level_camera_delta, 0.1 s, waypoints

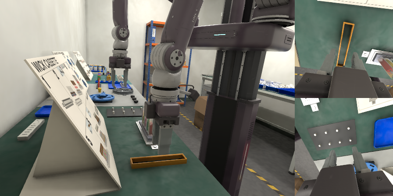R -122 142 810, 0 100 0, -97 0 -24, 44. L 49 228 419, 1 100 0, -23 0 97, 45. Base. Camera 284, 2 24 97, 100 -6 0

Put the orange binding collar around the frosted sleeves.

R500501499500499501500 L500502500500501501500
